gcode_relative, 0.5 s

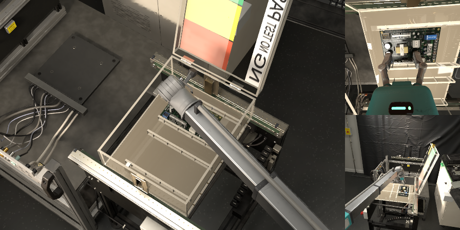R 1061 -375 906, 1 -36 -93, -100 -2 0, 46. Camera 519 395 2530, 29 -38 -88, -82 -56 -3

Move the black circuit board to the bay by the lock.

G91 G1 X-0.5 Y0.2 Z-37.3 A0.1 B0.0 C0.0 S45.8
